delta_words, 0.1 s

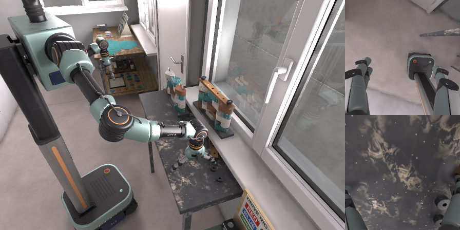R 96 783 590, 0 100 0, 96 0 27, 126, tips 0 -102 126, 12 103 129, -12 101 129. L -477 713 1377, 0 100 0, 65 0 -76, 126, tips 0 75 145, 12 -74 147, -12 -74 147. Base. Camera 782, 0 62 78, 100 0 0

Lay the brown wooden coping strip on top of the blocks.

R left 5 away 4 cw 1t500500500i500500500m500501499 L tipaway 0 B500500500
